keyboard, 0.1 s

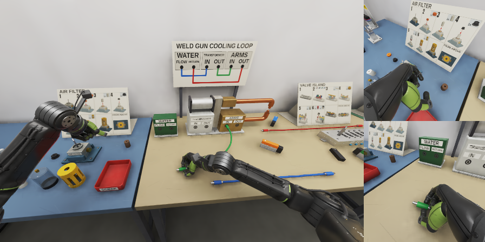R 6 519 347, -54 83 -13, -22 1 97, 5, tips 18 33 107, 18 62 108, 6 43 74, -10 40 65, -21 39 59. L -359 358 421, 39 85 35, 87 -20 -46, 19, tips 17 -23 107, 17 -70 107, 6 -43 74, -10 -40 66, -21 -39 59. Base. Head -4 34. Camera 518, 0 56 83, 100 0 0

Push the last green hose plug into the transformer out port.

R> x5 thumb 0 3 -1 index 1 -3 -1 middle 0 0 -2 ring 0 -1 -3 little 0 1 -2
